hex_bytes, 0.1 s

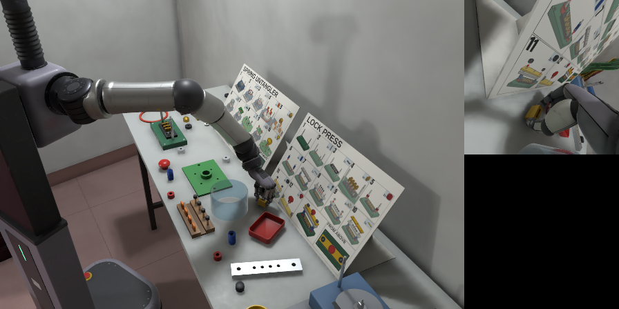R 85 865 994, -12 98 -16, 80 0 -60, 14, tips 13 19 105, 12 55 106, 6 37 56, -8 34 50. Base. Camera 887, -1 57 82, 100 2 0

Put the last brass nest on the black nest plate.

7E9800787800800800FFF800800800800800800800800800800800800800800800
